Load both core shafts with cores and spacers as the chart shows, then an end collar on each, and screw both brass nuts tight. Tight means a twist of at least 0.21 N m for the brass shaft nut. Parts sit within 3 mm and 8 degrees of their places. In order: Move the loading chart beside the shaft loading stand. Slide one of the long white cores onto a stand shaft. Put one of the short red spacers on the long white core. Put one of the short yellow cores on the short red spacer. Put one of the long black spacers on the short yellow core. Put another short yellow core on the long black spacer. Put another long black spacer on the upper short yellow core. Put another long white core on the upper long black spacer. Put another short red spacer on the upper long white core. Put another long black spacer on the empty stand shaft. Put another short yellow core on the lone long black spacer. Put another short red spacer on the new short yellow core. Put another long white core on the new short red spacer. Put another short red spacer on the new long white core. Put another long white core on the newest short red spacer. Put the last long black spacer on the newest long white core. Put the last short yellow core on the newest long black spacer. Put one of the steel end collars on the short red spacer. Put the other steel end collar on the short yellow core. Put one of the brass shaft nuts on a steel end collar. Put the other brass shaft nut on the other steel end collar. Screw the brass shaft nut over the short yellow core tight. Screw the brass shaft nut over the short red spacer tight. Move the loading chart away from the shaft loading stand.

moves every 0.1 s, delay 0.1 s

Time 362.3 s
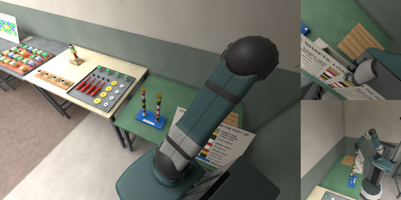C552 R587669345472580446537560571000t515537624i521548625m503550624e552543312 E464552

R500500500t503525490i497482492m501493497
Rt501509497i499494497m501498499
Rt500499500i500501500m500501500
Rt500498500i500504501m500504500
Rt500496500i500506501m499505500
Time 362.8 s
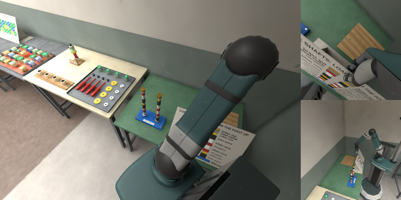C552 R587669345472580446537560571001t515535624i522550625m504551624e552543312 E464552

Rt500484499i501522499m500516500
Rt500474500i499536497m500526501
Rt500476500i499527499m501529501
Rt500486500i499517500
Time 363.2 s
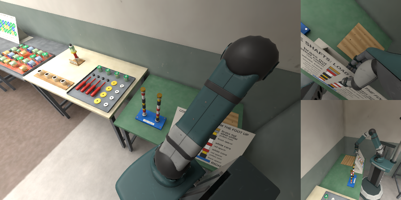C552 R587669345472580446537560571043t515516624i522578625m503572625e552543312 E464552

Ri500504501
hold
hold
R500499501
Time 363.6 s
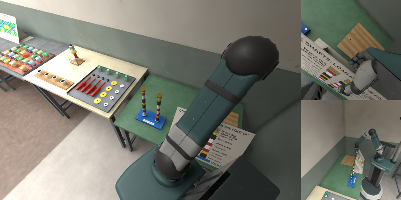C552 R587669345472580446537560571064t515507624i521586625m504586625e552543312 E464552

R501493503
R503486507500499500500
R505481509
R506477511500498500500
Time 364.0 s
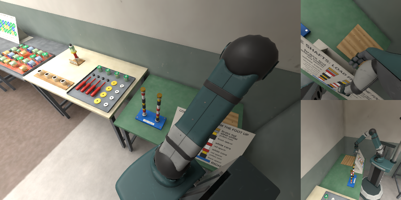C552 R589664348473580446536560571064t515507624i521586625m504586625e550542311 E464552

R506471511
R505464511500499500500
R504459509
R503458506500499500500
